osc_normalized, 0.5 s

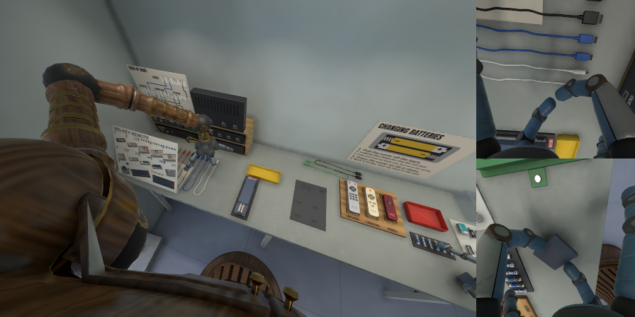R 425 -849 28, 8 6 -99, -61 79 -1, 48, tips 0 -34 164, 133 0 167, 0 34 164, -139 0 164. L 594 381 79, -1 0 -100, 64 77 0, 7, tips 0 13 163, 146 0 158, 0 -13 163, -146 0 158. Base. Head 20 52. Camera 106 24 837, 58 21 -79, 34 -94 0

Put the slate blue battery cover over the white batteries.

[-0.004, 0.019, 0.055, 0.001, 0.001, -0.007, 0.54, 0.000, 0.000, 0.000, 0.000, 0.000, 0.000, 0.000, 0.000, 0.000, 0.000, 0.000, 0.000, 0.000, 0.000, 0.000, 0.000, 0.000, 0.000, 0.93, 0.000, 0.000, 0.000, 0.000, 0.000, 0.000, 0.000, 0.000, 0.000, 0.000, 0.000, 0.000, 0.000, 0.000, 0.000, 0.000, 0.000]
